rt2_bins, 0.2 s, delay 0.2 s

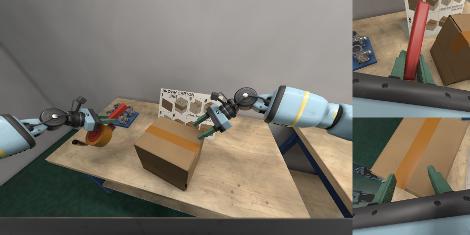R 450 -91 1072, -12 75 -65, 99 14 -1, 64. L 556 327 1038, 60 -60 -52, -74 -67 -9, 22. Base. Head 0 41. Camera 114 0 1438, 75 0 -66, 0 -100 0

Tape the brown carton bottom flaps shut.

0 119 122 126 133 128 116 107 123 133 115 144 135 106 255 128 128 128 128 128
